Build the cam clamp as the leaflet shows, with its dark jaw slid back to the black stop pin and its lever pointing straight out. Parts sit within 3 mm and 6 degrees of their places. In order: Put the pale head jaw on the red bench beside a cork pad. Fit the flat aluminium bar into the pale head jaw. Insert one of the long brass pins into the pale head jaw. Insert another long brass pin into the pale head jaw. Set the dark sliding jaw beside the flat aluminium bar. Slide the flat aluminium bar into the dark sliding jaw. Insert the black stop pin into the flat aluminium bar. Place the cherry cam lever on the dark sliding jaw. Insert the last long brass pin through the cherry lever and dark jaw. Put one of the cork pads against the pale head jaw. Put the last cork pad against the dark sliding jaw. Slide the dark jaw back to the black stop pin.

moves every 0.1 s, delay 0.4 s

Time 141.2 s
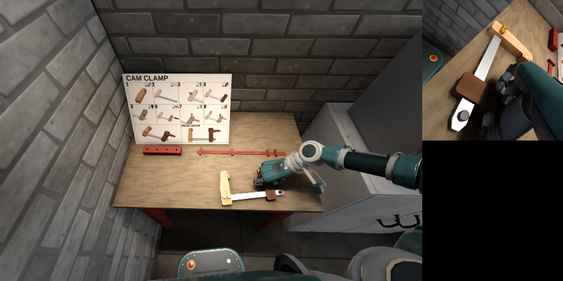C555 R557667314500600500400500492022t517522607i517572608m507544574r490540566l479539560e620569271 E495555

Rt501506499i501495498l501500497
Rt501506499i501493498m500500497r500500497
Rm500500497r500500497l501501498
Rm500500497l500500498
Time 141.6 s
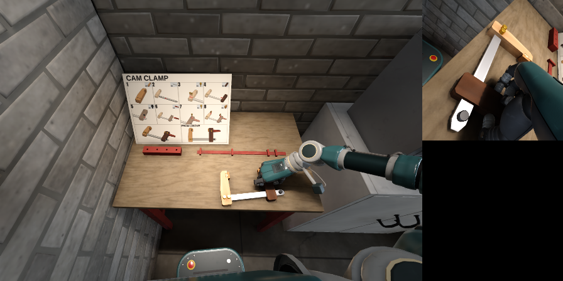C555 R557667314500600500400500492021t516520606i517569607m507544574r490540565l479539559e620569271 E495555

Rt500506498m500500497r500500497l500500498
Rm500500497r500500497l500500498
Rl501499500
Rt500505498l501499500
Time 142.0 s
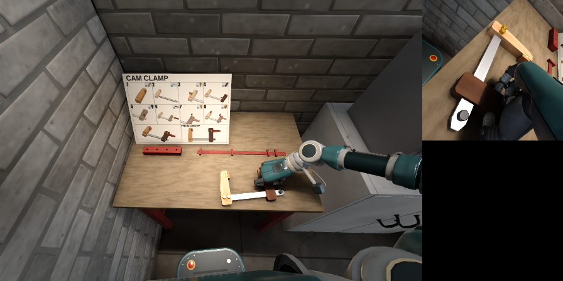C555 R557667314500600500400500492019t516522607i517569608m507544569r490540561l479540556e620569271 E495555

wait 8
R500500499500499500500
R502500499
R504500499500499500500
R505500499
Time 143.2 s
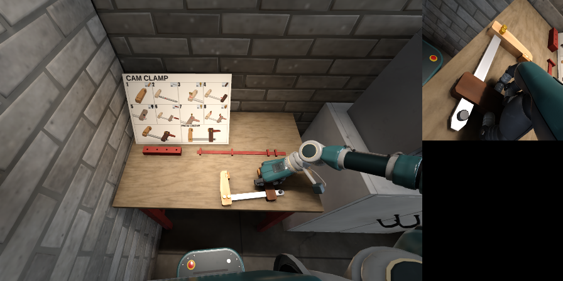C555 R557667314500600500400500492019t516522607i517569608m507544566r490540559l479539554e620569271 E495555

R505500499501499500500
R504500499
R502500499500499500500
hold
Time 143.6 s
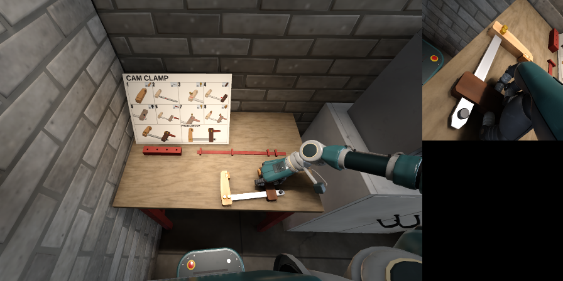C555 R558667314500600500400500490019t517523607i517569608m507544566r490540559l479539554e620569271 E495555

hold
hold
hold
hold
